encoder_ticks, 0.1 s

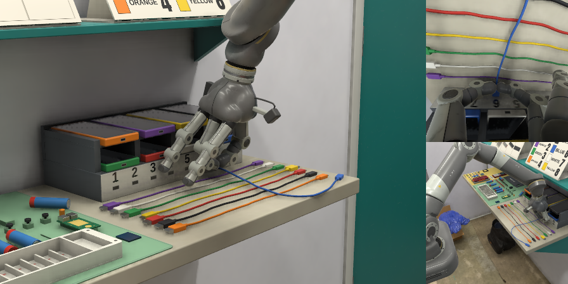R joints -44 57 -45 91 -105 -50 69, 710 168 20, 23 10 -97, -13 99 7, 0, tips 0 -13 158, 30 116 165, 0 8 161, -30 115 164. Torso joints 780. Camera -204 1060 352, 70 -68 -22, -70 -72 -1
1545,2697,1534,3081,853,1478,2830,0,0,-13,158,30,116,165,0,8,161,-30,115,164,780

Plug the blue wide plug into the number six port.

1546,2697,1535,3081,853,1478,2828,0,0,-15,158,30,120,161,0,10,160,-30,119,161,780
